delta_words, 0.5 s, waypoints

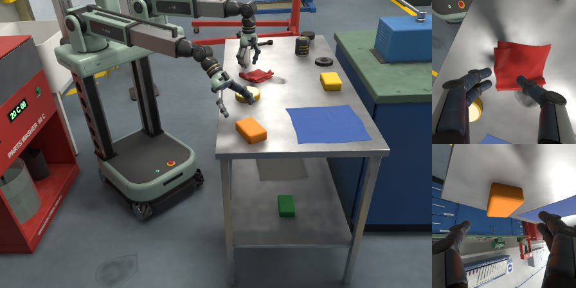R 42 659 1184, 51 67 -54, 73 0 68, 116, tips 0 -67 145, 12 66 147, -12 66 147. L 114 670 1621, -1 100 -1, 84 1 54, 42, tips 0 30 146, 12 -29 147, -12 -29 147. Camera 1553, -4 57 82, 100 6 0

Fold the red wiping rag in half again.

R right 0 open 1t500500500i500501500m500501500 L left 1 down 67 near 5 ccw 1 open 1t500500500i500500500m500500500
